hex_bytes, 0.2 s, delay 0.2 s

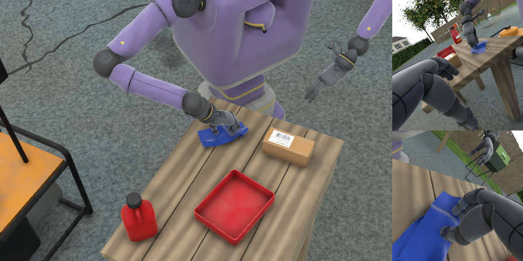R 13 1276 1101, 2 100 -5, 97 -1 25, 32, tips 27 16 105, 26 63 106, 7 63 106. L 335 1245 1239, -35 94 -4, 60 25 76, 83, tips 17 11 104, 26 -92 107, 7 -92 107. Camera 2112, -5 75 66, 100 6 0

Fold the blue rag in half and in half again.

81B8018877F37F48009C5800800800800800800800800800800800800800800800000800800800800800800800800800
